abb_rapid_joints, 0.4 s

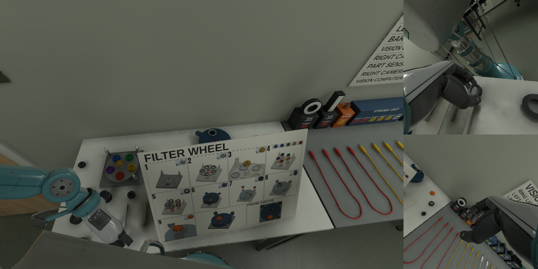R joints 41 56 5 99 70 -98 -12, 471 -438 343, 0 0 -100, 92 39 0, 34, tips 15 22 124, 24 71 125, 6 71 125. L joints 66 78 -117 125 95 -37 -86, 170 263 33, 0 0 -100, 41 91 0, 27, tips 15 -24 124, 25 -67 126, 6 -66 125. Torso joints 371. Base. Head 10 52. Camera 121 13 620, 60 11 -79, 18 -98 0
T_ROB_R: MoveAbsJ [40.7,56.0,4.5,98.7,70.4,-98.3,-11.7], vmax, fine, tool0;
T_ROB_R: g_MoveTo 34.3;
T_ROB_R: Set_thumb [15.1,22.0,124.3];
T_ROB_R: Set_index [23.7,71.4,125.1];
T_ROB_R: Set_middle [6.4,71.1,125.2];
T_ROB_L: MoveAbsJ [65.7,77.7,-117.3,124.7,95.1,-37.0,-86.1], vmax, fine, tool0;
T_ROB_L: g_MoveTo 27.1;
T_ROB_L: Set_thumb [14.7,-24.3,124.1];
T_ROB_L: Set_index [24.7,-66.5,125.8];
T_ROB_L: Set_middle [5.7,-66.4,124.5];
Set_torso [370.6];
Set_base [0.0,0.0,0.0];
Set_head [10.3,52.1];

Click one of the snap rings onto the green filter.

T_ROB_R: g_MoveTo 34.1;
T_ROB_R: Set_thumb [15.2,22.3,124.6];
T_ROB_R: Set_index [23.5,71.5,125.1];
T_ROB_R: Set_middle [6.4,71.6,125.9];
T_ROB_L: MoveAbsJ [73.6,78.2,-108.5,120.4,108.0,-51.8,-91.0], vmax, fine, tool0;
T_ROB_L: g_MoveTo 12.3;
T_ROB_L: Set_thumb [17.6,-51.0,116.1];
T_ROB_L: Set_index [21.5,-50.4,121.6];
T_ROB_L: Set_middle [5.7,-56.4,121.5];
